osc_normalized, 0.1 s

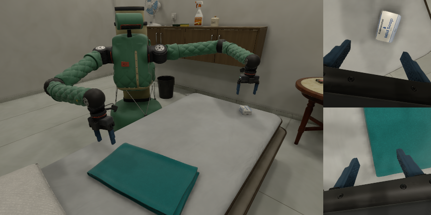R 943 -40 114, 6 9 -99, 47 88 11, 75. L 534 811 163, 0 0 -100, 9 100 0, 100. Camera 1639 199 614, -90 3 -44, 4 100 -2

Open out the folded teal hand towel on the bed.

[0.021, 0.030, -0.064, 0.006, 0.000, -0.052, -0.36, 0.003, -0.002, 0.000, 0.000, 0.000, 0.000, -0.83]
